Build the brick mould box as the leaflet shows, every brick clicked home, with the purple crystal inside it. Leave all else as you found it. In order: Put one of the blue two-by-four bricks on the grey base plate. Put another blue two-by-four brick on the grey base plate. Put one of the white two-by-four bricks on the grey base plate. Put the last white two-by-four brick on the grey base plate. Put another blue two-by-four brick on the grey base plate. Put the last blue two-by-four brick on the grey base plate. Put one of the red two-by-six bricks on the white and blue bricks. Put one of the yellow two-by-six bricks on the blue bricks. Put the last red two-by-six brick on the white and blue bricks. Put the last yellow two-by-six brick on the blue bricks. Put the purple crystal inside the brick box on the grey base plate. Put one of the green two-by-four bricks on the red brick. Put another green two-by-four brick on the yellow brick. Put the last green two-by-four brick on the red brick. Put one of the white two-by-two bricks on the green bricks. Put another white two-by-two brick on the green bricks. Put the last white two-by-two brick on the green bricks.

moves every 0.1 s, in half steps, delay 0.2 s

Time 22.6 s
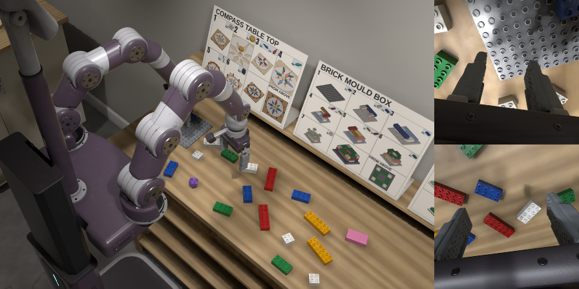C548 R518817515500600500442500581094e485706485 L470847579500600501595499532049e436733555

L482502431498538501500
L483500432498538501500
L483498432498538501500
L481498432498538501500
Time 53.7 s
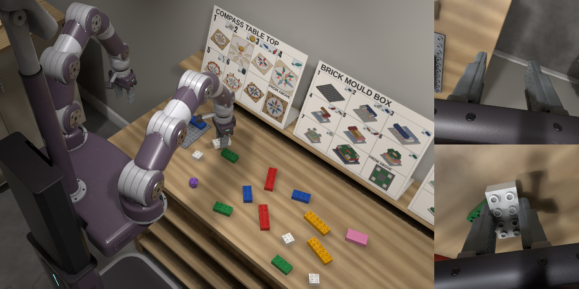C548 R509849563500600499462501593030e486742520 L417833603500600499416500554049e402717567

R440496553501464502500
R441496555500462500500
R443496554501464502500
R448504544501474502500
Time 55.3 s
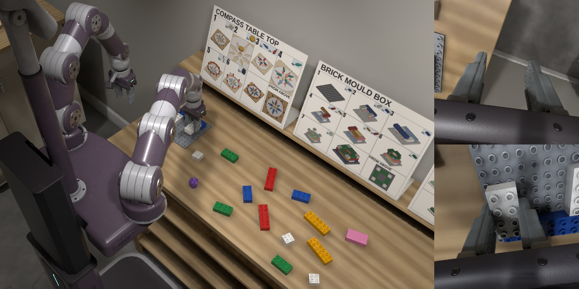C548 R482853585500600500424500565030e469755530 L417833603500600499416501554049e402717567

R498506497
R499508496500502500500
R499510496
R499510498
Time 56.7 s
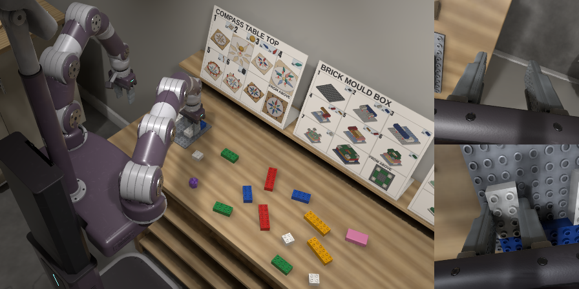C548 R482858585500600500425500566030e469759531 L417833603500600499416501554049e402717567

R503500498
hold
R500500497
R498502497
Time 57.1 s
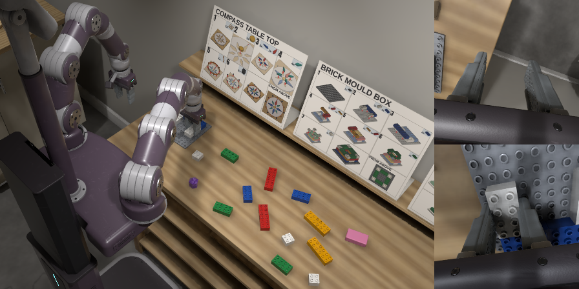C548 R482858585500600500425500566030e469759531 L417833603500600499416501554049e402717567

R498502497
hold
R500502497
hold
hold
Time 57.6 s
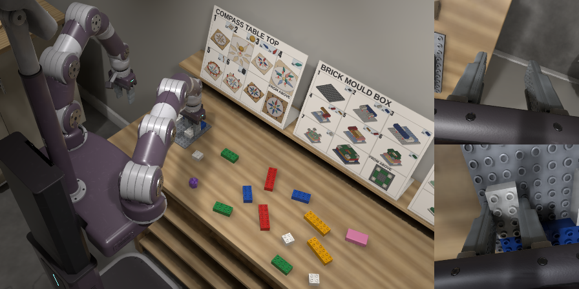C548 R482859585500600500425500566030e469760531 L417833603500600499416501554049e402717567

R500504497
R500510497
R500514497
R500518497
R500520497
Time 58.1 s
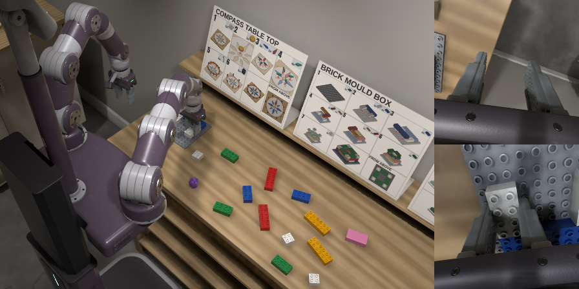C548 R482859585500600500425500566030e469760531 L417833603500600499416501554049e402718567

R500522497
L502498499
R499520496
hold
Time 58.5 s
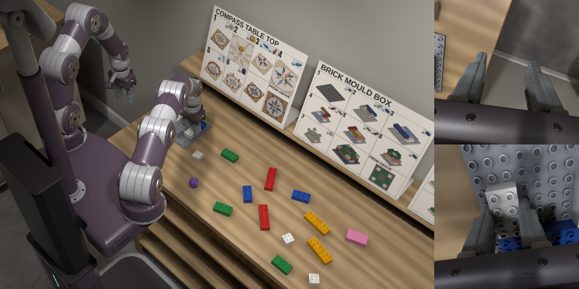C548 R482860585500600500425500566030e469761531 L417833603500600499416501554049e402718567

hold
R500502497
hold
hold
R498504494
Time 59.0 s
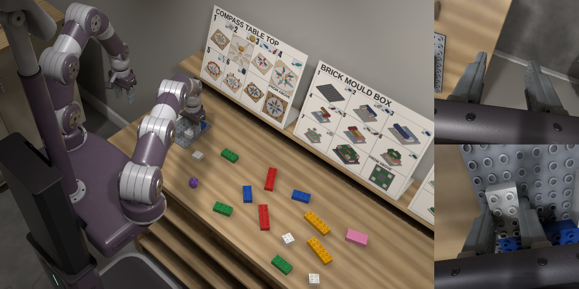C548 R482860585500600500425500566030e469761531 L417833603500600499416501554049e402718567

hold
hold
R500498497500500500500
hold
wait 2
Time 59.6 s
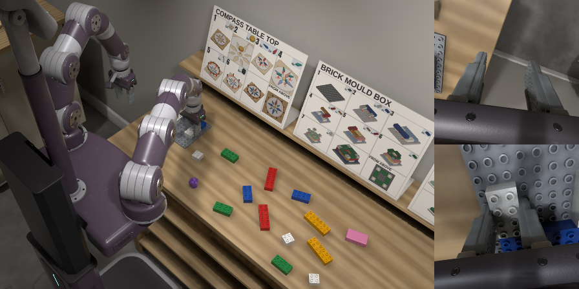C548 R482860586500600500425500566030e469760531 L417833603500600499416501554049e402717567

R500498497500500500540
R500498497500500500540
R499500496500500500538
hold
hold
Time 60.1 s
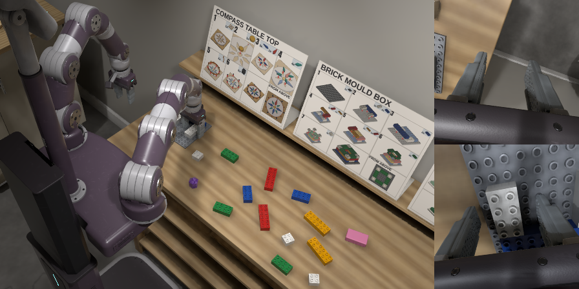C548 R482860585500600500425500566070e469761531 L417833603500600499416501554049e402717567

hold
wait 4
R500496497
R499486496
R499472496
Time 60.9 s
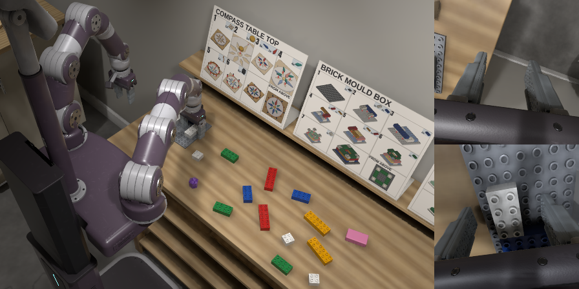C548 R482860585500600500425500566080e469760531 L417833603500600499416501554049e402717567

R503452490
R508438484
R524446462498506501500
R541468436498514501500
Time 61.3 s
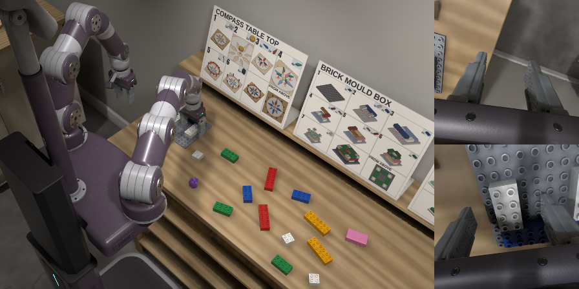C548 R483854585500600500425500566080e469755530 L417833603500600499416501554049e402717567

R552486420500522500500
R554494416500526500500
R553498414498528501500
R553500414498528501500
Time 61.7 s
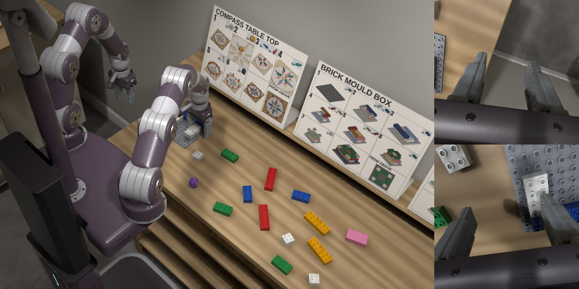C548 R490847574500600501431500572080e474742524 L417833603500600499416501554049e402717567

R554500413499530498500
R555496410499530498500
R555496410498528501500
R555498410498528501500
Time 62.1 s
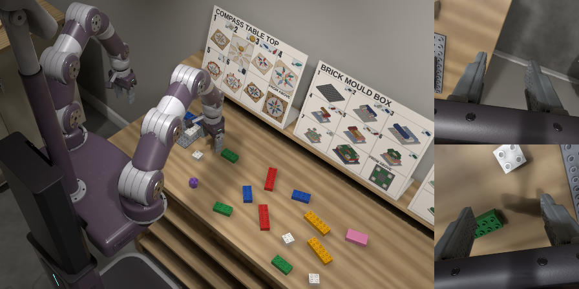C548 R502847556500600501448499585080e482735517 L417833603500600499416501554049e402717567

R556500412499530498500
R554498416499530498500
R552500417497530500500
R552502417497528500500
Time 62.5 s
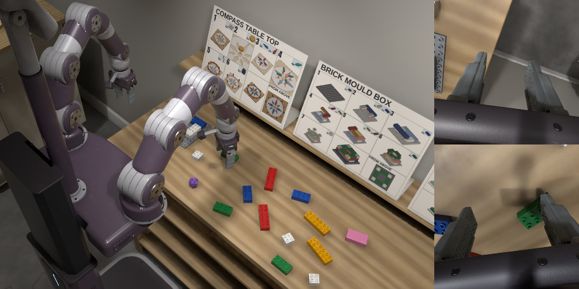C548 R514847538499600501467499594080e491730507 L417833603500600499416501554049e402717567

R554502416499528498500
R554500416500528500500
R544508426500522500500
R533520445499512498500
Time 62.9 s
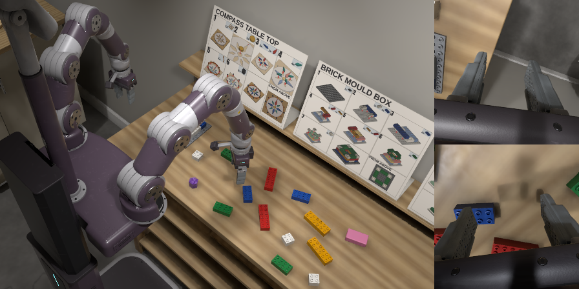C548 R525847521499600500487500599080e500729498 L417833603500600499416501554049e402717567

R520528467
R507528487
R499520496
hold
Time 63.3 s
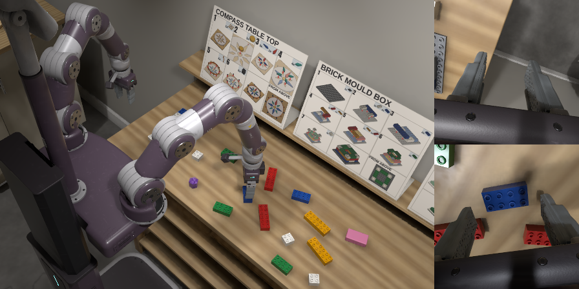C548 R533851509499600501498499600080e506731491 L417833603500600499416500554049e402717567

R499500498
hold
R499498498500502500500
R499506498
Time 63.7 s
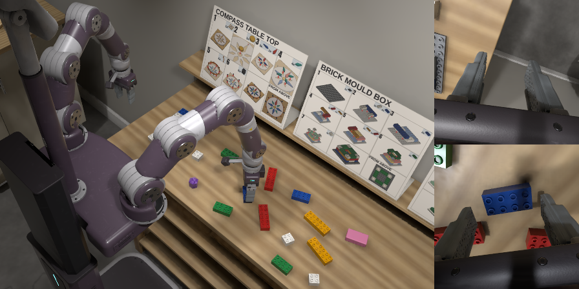C548 R533853509500600500498500600080e507733492 L417833603500600499416500554049e402717567

R497516500
R496524501
R496528501
R496526501
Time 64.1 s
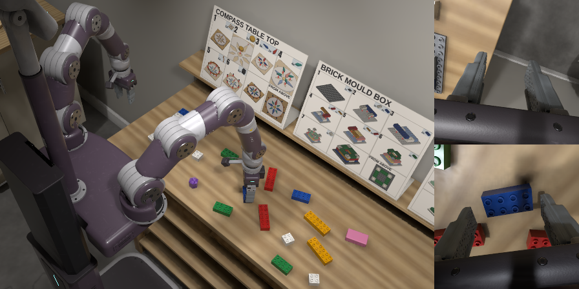C548 R533855509499600500499500600080e508735492 L417833603500600499416500554049e402717567

R497520500
R499510498
hold
hold
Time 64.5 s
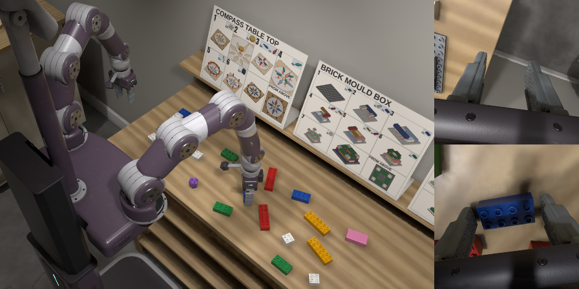C548 R532861510499600500499500600080e509739494 L417833603500600499416500554049e402717567

R499498498499500498460
R499498498499500498460
R499498498500502500460
R499498498500500500490
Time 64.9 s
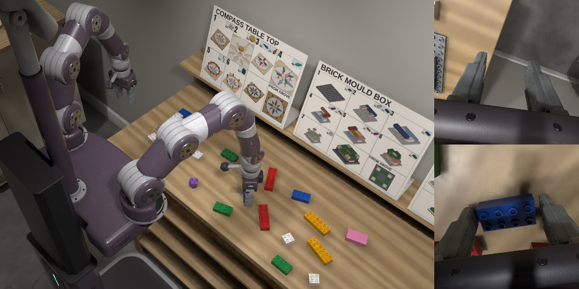C548 R532861510500600500498500600063e509740494 L417833603500600499416500554049e402717567

R499498498500500500490
R499498498500500500490
hold
hold
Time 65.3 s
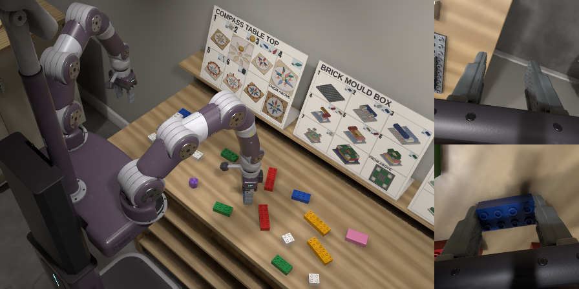C548 R532861510500600499499501600062e509740494 L417833603500600499416500554049e402717567

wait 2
R500482500
R498464501
R489450508500496500500
R475444519500492500500
R456460541500486500500
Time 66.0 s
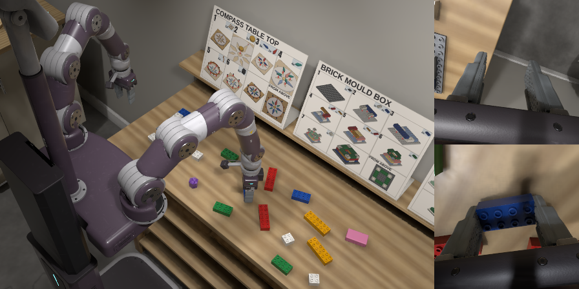C548 R533858510500600499499501600062e508737493 L417833603500600499416500554049e402717567

R439484562501480502500
R432496572501476502500
R431498575501476502500
R431498575501476502500
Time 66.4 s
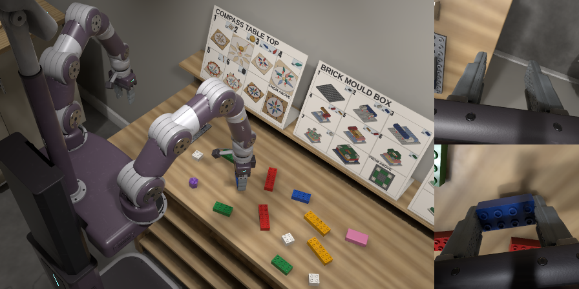C548 R524850518501600500489501599062e500730498 L417833603500600499416500554049e402717567

R431498575501476502500
R431498575501476502500
R433498574503476500500
R431498575503476500500
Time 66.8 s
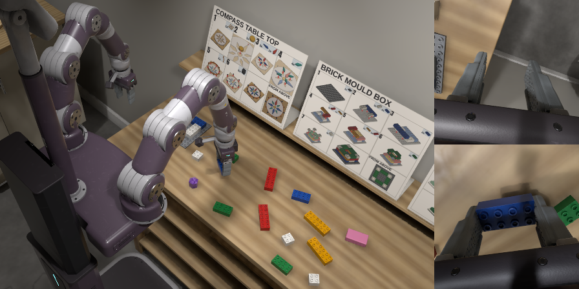C548 R509850534501600499471501596062e490731508 L417833603500600499416500554049e402717567

R431500575501476502500
R431498575501476502500
R432496572501476502500
R432496569503476500500
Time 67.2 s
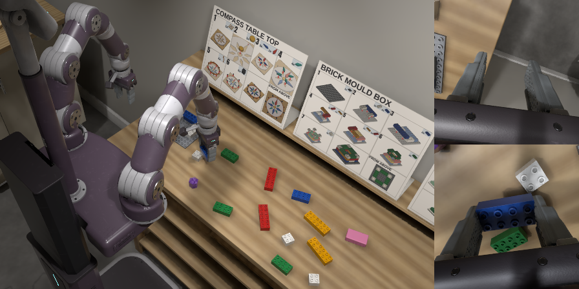C548 R493849552501600499453501588062e476734518 L417833603500600499416500554049e402717567

R433496571503474500500
R432496572501474502500
R433496574501476502500
R431496575501476502500
